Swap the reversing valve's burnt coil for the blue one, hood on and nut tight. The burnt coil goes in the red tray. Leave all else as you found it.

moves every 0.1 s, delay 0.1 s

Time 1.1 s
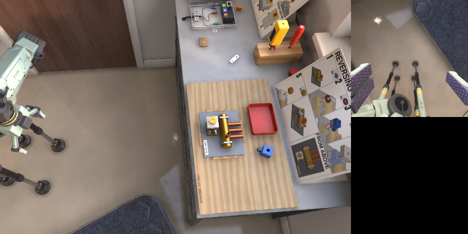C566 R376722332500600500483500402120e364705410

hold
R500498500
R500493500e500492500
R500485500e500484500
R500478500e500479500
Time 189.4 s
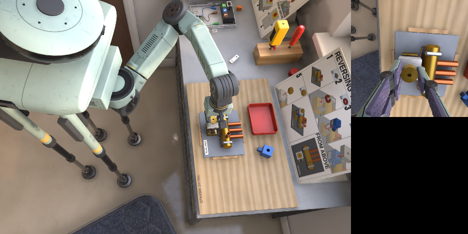C566 R534736352500600501598500520027e501693434

hold
R500500500500497500500
hold
hold
hold
R500499500
hold
R500500500
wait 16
R500500500500500500515
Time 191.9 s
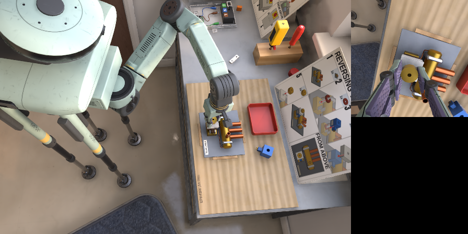C566 R534736352500600501593500537027e499690434

hold
hold
hold
hold
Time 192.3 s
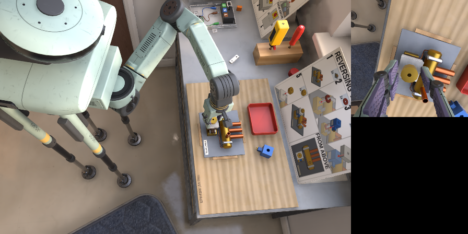C566 R534736352500600501593500537043e499690434

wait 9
R500500500500503500500
R500500500500514500500
R500500500500526500500
R500500500501531500500
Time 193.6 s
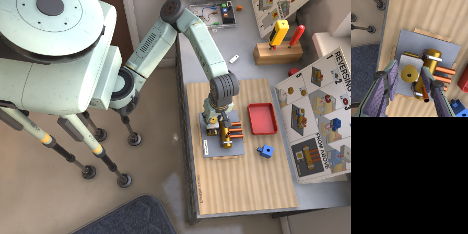C566 R534736352500600501596500529042e500691434

R500500500501532500500
R500500500501532500500
R500500500500532500500
R500501500501532500500
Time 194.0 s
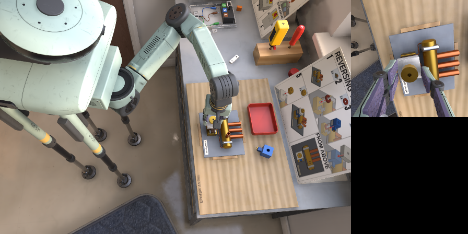C566 R534736352500600501599500489042e504698434

R500500500501532500500
R500500499501531500500
R500500500500532501500
R500500500501532501500
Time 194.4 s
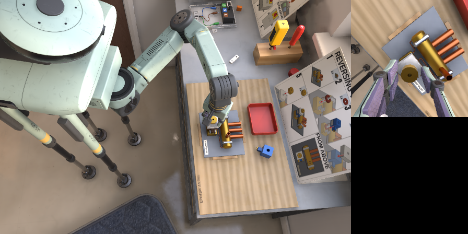C566 R534736352501600502581500441042e508704433

R500500500501532500500
R500501500501532500500
R500500499500532500500
R500500499500532500500
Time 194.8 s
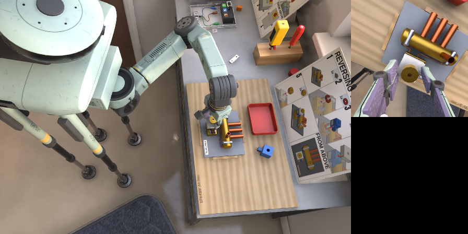C566 R534736352502600502545501411042e512710431

R500500500501532500500
R500500500501531500500
R500500500501529500500
R500500501500518500500
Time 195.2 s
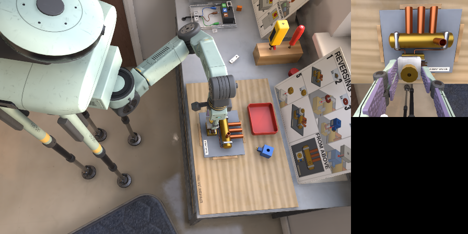C566 R534736352503600502501502400042e515716430

hold
hold
hold
hold
hold
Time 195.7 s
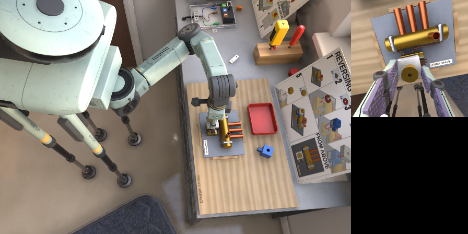C566 R534736353503600501485502401042e515717430

hold
R500500500500500500460
R500500500500500500460
R500500500500500500460
R500500500500500500463
R500500500
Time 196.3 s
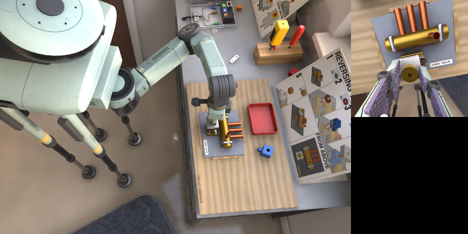C566 R534736352503600501485501401030e515717430

hold
hold
hold
hold
